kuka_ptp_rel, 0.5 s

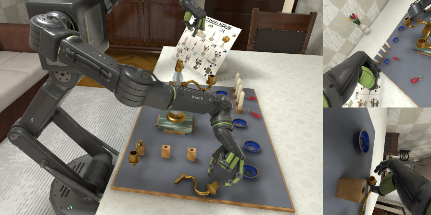R joints 72 23 -97 50 29 -96 59, 583 -394 51, -42 -64 -65, 79 -61 9, 40, tips 15 19 124, 24 74 125, 6 74 125, -10 40 66, -21 39 59. L joints 131 58 -120 117 91 -54 34, 470 204 283, 0 0 -100, -91 42 0, 0, tips 21 -44 80, 17 -48 124, 6 -43 74, -10 -40 66, -22 -39 60. Torso joints 395. Base. Camera 484 -920 616, -11 83 -54, 99 14 1

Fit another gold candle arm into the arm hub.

R: PTP_REL {A1 -0.82, A2 1.73, A3 -0.04, A4 1.71, A5 -0.42, A6 0.35, A7 0.83}
R: GRIP(34.1)
R: SET_thumb({thumb_x 0.0, thumb_y 5.8, thumb_z 0.0})
R: SET_index({index_x -1.0, index_y -2.2, index_z 0.0})
R: SET_middle({middle_x 0.0, middle_y -2.2, middle_z 0.0})
R: SET_ring({ring_x 0.0, ring_y 0.0, ring_z -1.1})
